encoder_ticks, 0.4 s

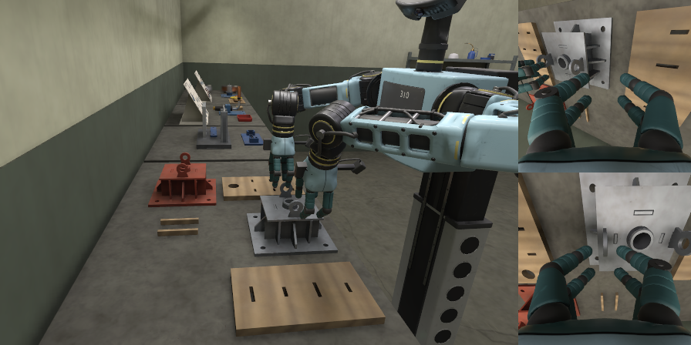R joints 76 32 -79 111 80 -97 -11, 407 -64 141, 0 1 -100, 2 100 1, 31, tips 19 -24 131, 19 24 131, -19 22 131, -19 -23 131. L joints 101 72 -103 124 109 -67 -43, 391 172 180, -1 -44 -90, 1 90 -44, 40, tips 19 28 131, 19 -28 131, -19 -28 131, -19 28 132. Torso joints 736. Base. Camera 607 815 498, -14 -93 -35, -99 14 3
2910,2408,1148,3313,2953,947,1918,31,19,-24,131,19,24,131,-19,22,131,-19,-23,131,3195,2868,880,3463,3285,1291,1558,40,19,28,131,19,-28,131,-19,-28,131,-19,28,132,736,0,0,2048

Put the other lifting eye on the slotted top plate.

2938,2576,1232,3431,3049,887,1872,32,19,-24,131,19,25,131,-19,23,131,-19,-23,131,3196,2868,880,3464,3285,1291,1559,40,19,28,131,19,-28,131,-19,-28,131,-19,28,132,736,0,0,2048
